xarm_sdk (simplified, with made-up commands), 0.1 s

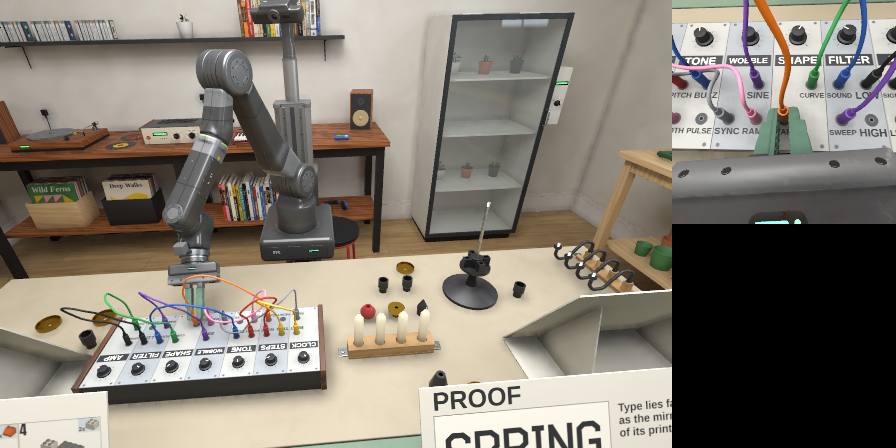R 538 -218 84, 69 6 -72, 10 -99 2, 10. Base. Camera 1167 92 668, -87 4 -49, 5 100 -2
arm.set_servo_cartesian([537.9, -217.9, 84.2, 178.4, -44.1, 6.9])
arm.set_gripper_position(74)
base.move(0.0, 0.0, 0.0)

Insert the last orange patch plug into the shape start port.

arm.set_servo_cartesian([538.3, -218.3, 75.1, 178.5, -44.0, 6.9])
arm.set_gripper_position(2)
base.move(0.0, -0.2, 0.0)
